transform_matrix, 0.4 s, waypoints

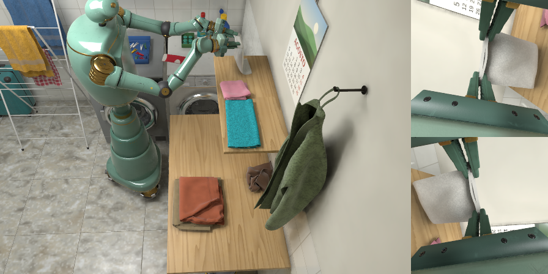R 705 -43 1444, 95 26 -17, 16 5 99, 4. L 704 47 1443, 95 -25 -17, -17 5 -98, 6. Base. Camera 432 -1412 2450, 6 60 -80, 100 -5 3
right matrix: -0.268 0.164 0.949 0.705 0.963 0.047 0.264 -0.043 -0.001 0.985 -0.171 1.444; gripper: 0.004
left matrix: -0.250 -0.168 0.954 0.704 -0.968 0.047 -0.245 0.047 -0.004 -0.985 -0.175 1.443; gripper: 0.006
base: 0.000 0.000 0.000

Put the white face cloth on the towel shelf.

right matrix: -0.264 0.330 0.906 0.656 0.964 0.049 0.263 -0.043 0.042 0.943 -0.331 1.370; gripper: 0.000
left matrix: -0.247 -0.335 0.909 0.656 -0.968 0.046 -0.246 0.045 0.040 -0.941 -0.336 1.371; gripper: 0.007
